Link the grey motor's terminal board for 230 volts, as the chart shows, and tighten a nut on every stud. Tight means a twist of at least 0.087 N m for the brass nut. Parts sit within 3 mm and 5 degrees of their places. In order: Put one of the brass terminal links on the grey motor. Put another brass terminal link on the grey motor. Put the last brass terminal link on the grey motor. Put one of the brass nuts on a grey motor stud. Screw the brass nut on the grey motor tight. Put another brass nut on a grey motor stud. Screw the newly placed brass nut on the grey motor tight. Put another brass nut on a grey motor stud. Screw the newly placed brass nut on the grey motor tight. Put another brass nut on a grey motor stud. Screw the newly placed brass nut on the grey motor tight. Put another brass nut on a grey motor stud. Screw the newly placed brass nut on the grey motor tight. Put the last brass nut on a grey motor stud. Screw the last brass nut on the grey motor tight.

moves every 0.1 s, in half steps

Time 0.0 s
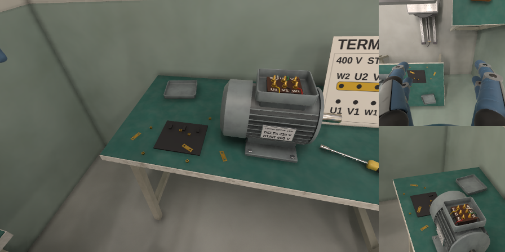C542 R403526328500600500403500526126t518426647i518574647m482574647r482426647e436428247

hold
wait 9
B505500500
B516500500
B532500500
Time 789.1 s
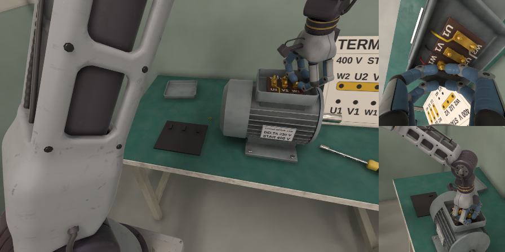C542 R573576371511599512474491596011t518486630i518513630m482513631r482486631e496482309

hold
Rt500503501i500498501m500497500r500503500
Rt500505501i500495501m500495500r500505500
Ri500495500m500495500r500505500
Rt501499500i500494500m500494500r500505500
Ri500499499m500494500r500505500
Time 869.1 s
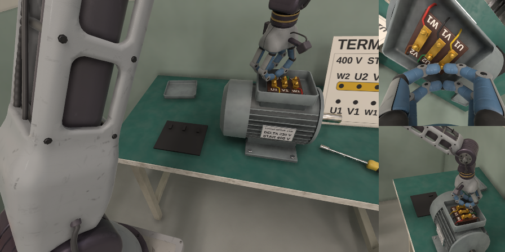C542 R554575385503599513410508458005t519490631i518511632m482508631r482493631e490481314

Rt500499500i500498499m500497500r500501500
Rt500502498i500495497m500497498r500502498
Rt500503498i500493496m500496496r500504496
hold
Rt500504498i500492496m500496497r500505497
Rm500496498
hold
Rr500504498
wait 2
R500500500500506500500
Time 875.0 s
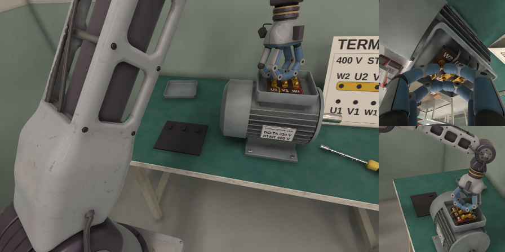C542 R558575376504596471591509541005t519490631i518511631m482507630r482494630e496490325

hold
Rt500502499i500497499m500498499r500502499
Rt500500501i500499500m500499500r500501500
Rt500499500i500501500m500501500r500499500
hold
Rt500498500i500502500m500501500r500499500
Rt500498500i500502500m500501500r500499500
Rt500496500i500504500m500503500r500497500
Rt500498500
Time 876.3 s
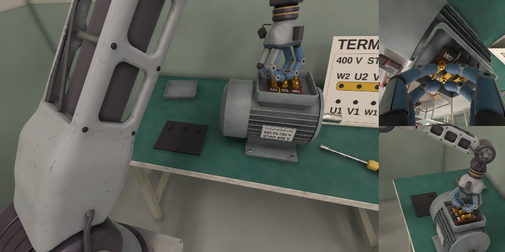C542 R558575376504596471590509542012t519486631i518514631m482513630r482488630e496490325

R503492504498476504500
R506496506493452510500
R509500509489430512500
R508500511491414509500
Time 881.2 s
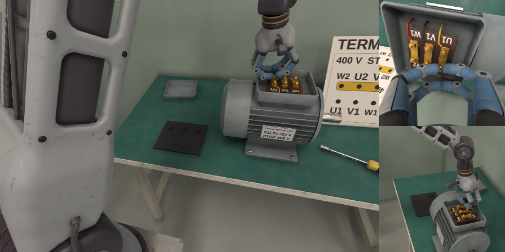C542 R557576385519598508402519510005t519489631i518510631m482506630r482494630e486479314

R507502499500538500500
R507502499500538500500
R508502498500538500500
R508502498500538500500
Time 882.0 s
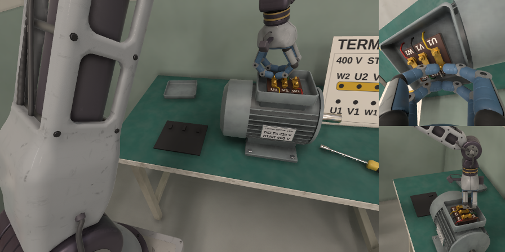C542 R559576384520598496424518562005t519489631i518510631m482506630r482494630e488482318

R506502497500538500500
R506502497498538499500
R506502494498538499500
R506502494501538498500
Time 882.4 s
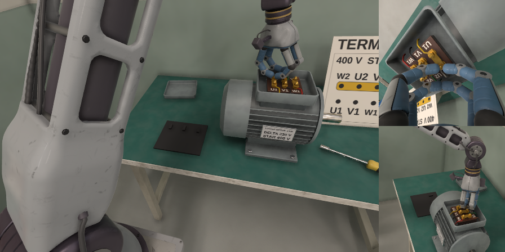C542 R560576383519598490444519581005t519489631i518510631m482506630r482494630e490484321

R506502494501536498500
R506502494502536496500
R504502493503536495500
R504502493503536490500
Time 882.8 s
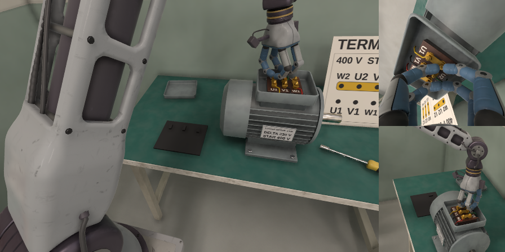C542 R561576382519597487469519593005t519489631i518510631m482506630r482494630e491485322

R502500492502536488500
R502500492502536488500
R502500492502536488500
R500500491500536487500
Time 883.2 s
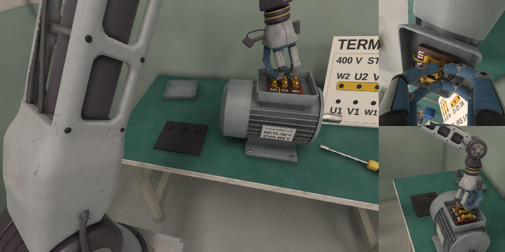C542 R561575381524596482497519598005t519489630i518510631m482506630r482494630e490485322

R499500493498536490500
R501500494498536495500
R501502494499538497500
R499502493499538497500
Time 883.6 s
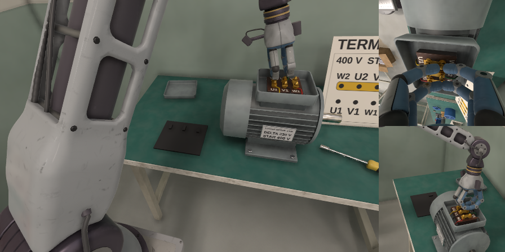C542 R561575379522595475525519595005t519489630i518510631m482506630r482494630e491487324

R499502493498538499500
R499502493500538500500
R499502493500538500500
R499502493500538500500
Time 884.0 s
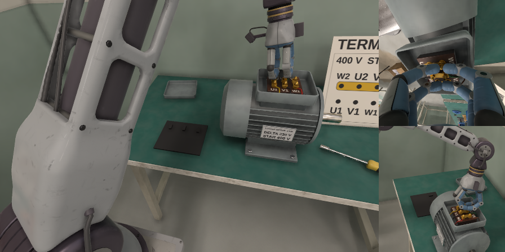C542 R561575378514594470551519584005t519489631i518510631m482506630r482494630e493489326

R498502495500538500500
R497502494501538498500
R497502494504536497500t500504497i500494498
R496502495506536494500
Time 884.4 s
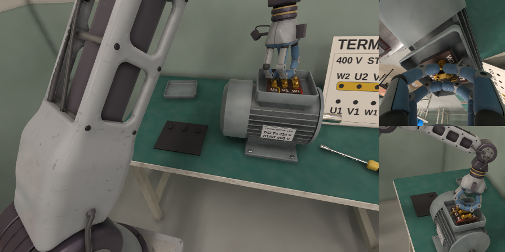C542 R560575377507595469572516567005t519489630i518510631m482506630r482494630e496491327

R494502494506536492500
R494502494506536492500
R496502495504534493500
R495502497502528496500
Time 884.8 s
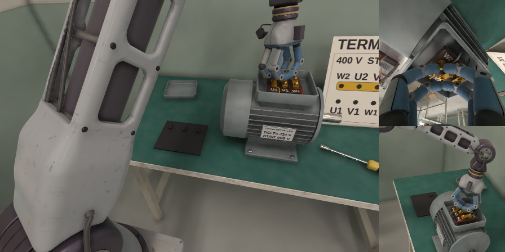C542 R559575376505596471588509547005t519489630i518510631m482506630r482494630e495490326

R496502498501518498500
R498502499500508500500
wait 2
Rt500502499i500497499m500498499r500502499
Rt500499500i500499500m500499500r500501500
Ri500501500m500501500r500499500
hold
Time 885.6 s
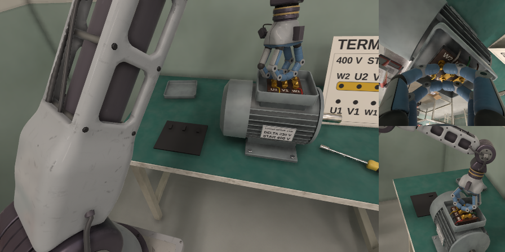C542 R558575376503596471591509541006t519489630i518511631m482507630r482493630e496490326

Rt500498500i500502500m500501500r500499500
Ri500502500m500502500r500498500
Rt500497500i500504500m500503500r500497500
Rt500499500i500504500
Ri500503500
Ri500501500m500503500r500497500
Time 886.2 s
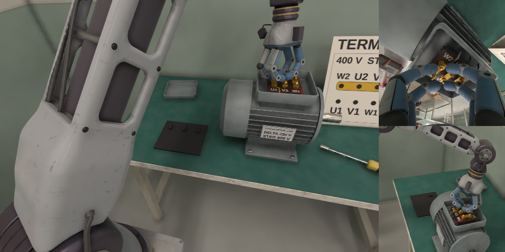C542 R558575376503596471590509542013t519486630i518515631m482510630r482490630e496490326

R500498500500498500500i500499500m500503500r500497500
R502494501500492500500
R505492503498474504500
R509496505493450510500
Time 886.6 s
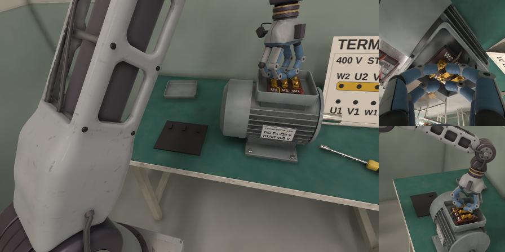C542 R559574376505596471584512554012t519486630i518514631m482513630r482487630e495490326

R510500507490430510500
R508500511491416509500
R505498512495408504500
R502500513499404502500
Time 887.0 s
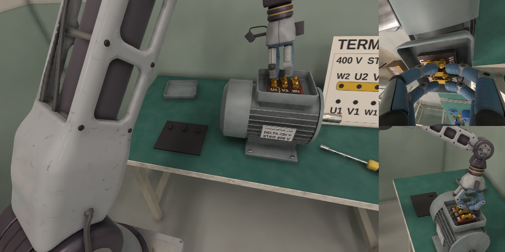C542 R561574379519595473535519592012t519486630i518514631m482513630r482487630e493489326

R500500513501404507500
R500504513500406521500
R500506513498408524500
R498502512496406520500
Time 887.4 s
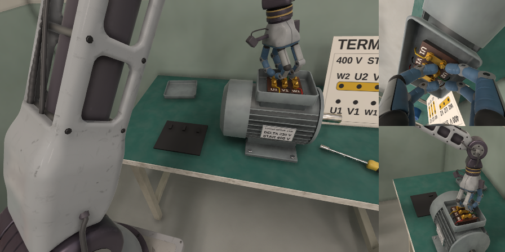C542 R561575382520597487466519592012t519486630i518514631m482513630r482487630e490485322

R492500514496404512500
R490502510497404505500
R486500509500404500500
R486500506500404500500
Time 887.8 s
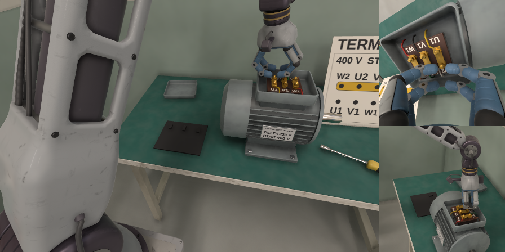C542 R559575385521598501413519546012t519486630i518514631m482513630r482487630e488482318

R485498503500404500500
R484500500501404503500
R486498497501410507500
R488500496499420515500
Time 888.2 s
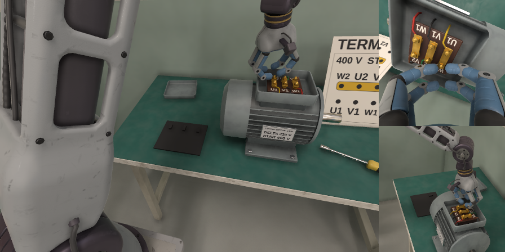C542 R555575385513598513403515481012t519486630i518514631m482513630r482487630e486479313

R492502498498440517500
R496508498497464510500
R498506499498482504500
hold
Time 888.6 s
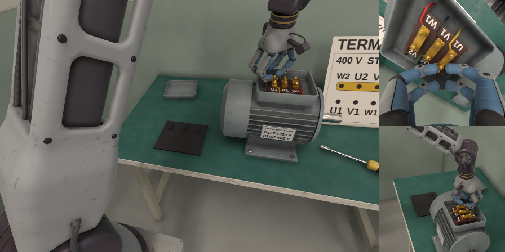C542 R554576385503599513410508458012t519486630i518514631m482513630r482487630e490481314

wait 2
Rt500504500i500496499m500497500r500503500
R503500499t500505500i500494499m500495500r500504500
Ri500495500r500504501
Rt500499500i500495500m500495500r500505500
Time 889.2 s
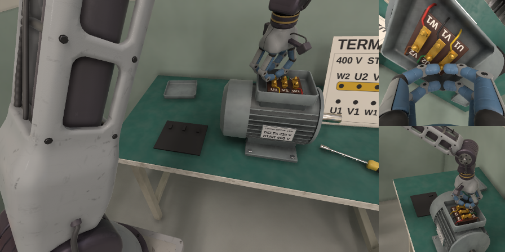C542 R554576384503599513410508458005t519490630i518511631m482509630r482490630e490481314

Ri500500499m500495500r500505500
Rt500499500i500499499m500499500r500501499
Rt500502499i500496498m500498498r500502498
R502500501t500504498i500494497m500497497r500504497
hold
Ri500493497m500497498
Rt500503499
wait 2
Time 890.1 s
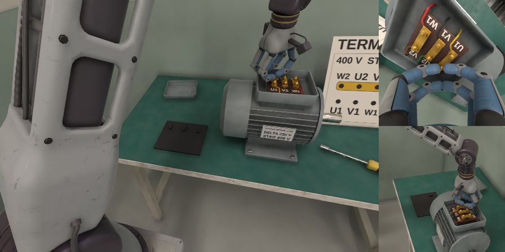C542 R554576384503599513410508458005t519490630i518511631m482506629r482494629e490481314

hold
R502502501500504500500
R504502502501514498500
R504502502503524495500
R504502502503530490500
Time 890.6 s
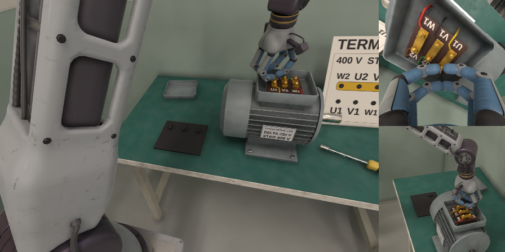C542 R555576385506599513406510467005t519490630i518511631m482506629r482494629e489480313

R504502502504534488500
R506502501504536488500
R506502501502538492500
R506502501500538496500
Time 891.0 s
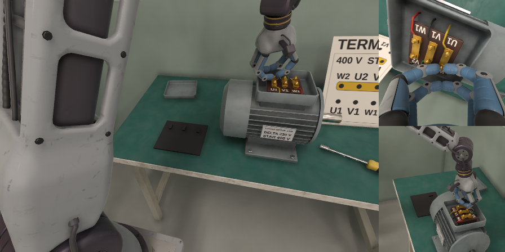C542 R556576385517598512402518493005t519490630i518510631m482506629r482494629e486479313

R506502501499538497500
R509502500500538500500
R509502500500538500500
R507502499500538500500
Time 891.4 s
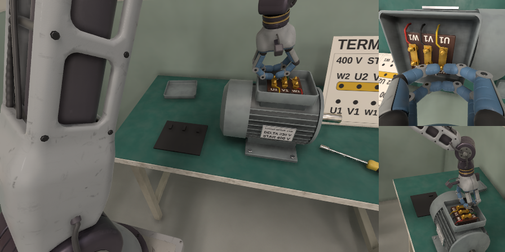C542 R557576385520598506404518521005t519490630i518511631m482506629r482494629e486480315

R507502499500538500500
R507502499500538500500
R508502498500538500500
R508502498500538500500
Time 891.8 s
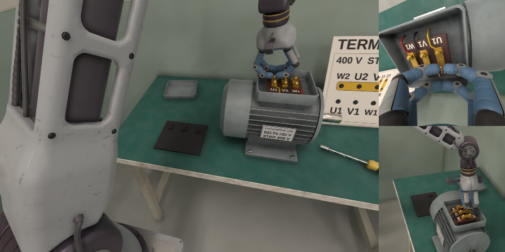C542 R559576384521598500414518547005t519490630i518511631m482506629r482494629e487482317

R508502498500538500500
R506502497500538500500
R506502497498538499500
R506502497498538499500
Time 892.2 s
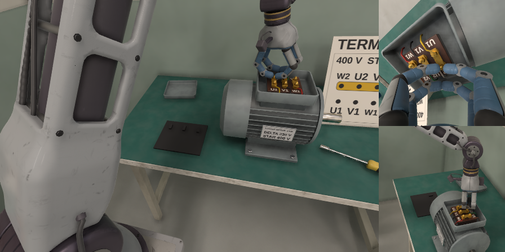C542 R560576383520598494431519570005t519490631i518511631m482506629r482494629e489483320

R506502497500538500500
R506502497500538500500
R506502497501538498500
R506502494502536496500
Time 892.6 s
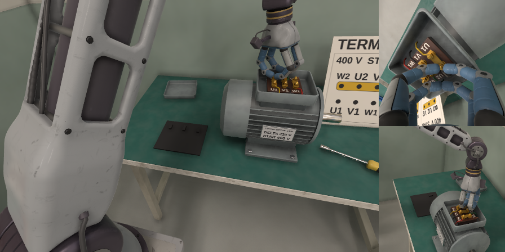C542 R560576383518598488453519586005t519489631i518510630m482506629r482494629e491485322

R504500493503536495500
R503500495503538490500
R503500495502536488500
R503500495502536488500
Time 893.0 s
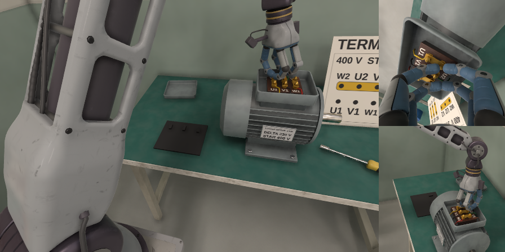C542 R561576381521597485479519596005t519489631i518510631m482506629r482494629e490485322

R501500494502536488500
R501500494500536487500
R500500496499536488500
R501500494499538493500
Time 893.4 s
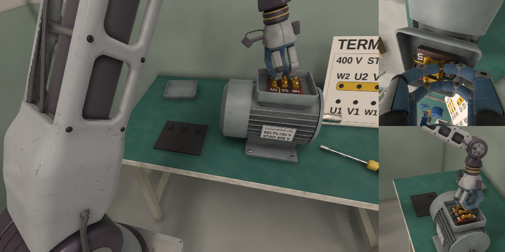C542 R561575380524595480508519598005t519489631i518510631m482506629r482494629e490486323

R501500494499538497500
R499502493498538499500
R498502495500538500500
R498502495500538500500
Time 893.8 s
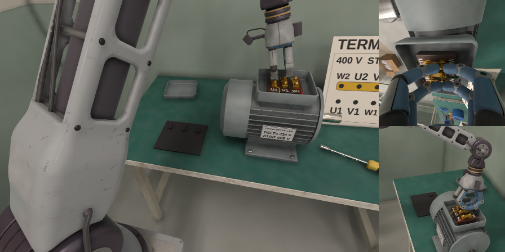C542 R561575379519594473535519592005t519489631i518510631m482506629r482494629e492488325

R498502495500538500500
R498502495500538500500
R498502495500538500500
R498502495501538498500
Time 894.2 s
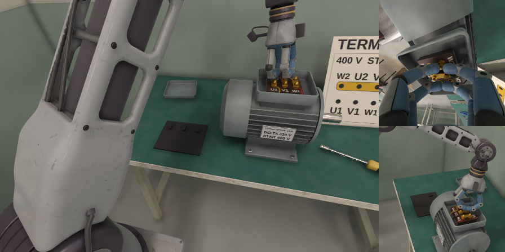C542 R560575377511595469560519578005t519489631i518510631m482506629r482494629e495491327

R496502495502536496500
R496502495506536494500
R494502494506536492500
R494502494506536492500
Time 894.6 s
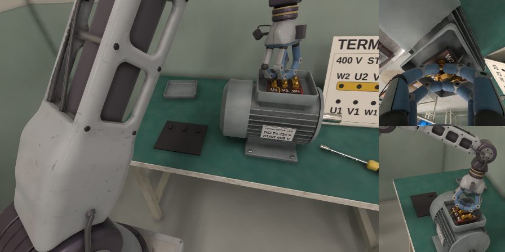C542 R559575376506595470579514559005t519489630i518510631m482506629r482494629e496491326

R495502497504534493500
R496502498503528495500
R498502499501518498500
R498502499500508500500
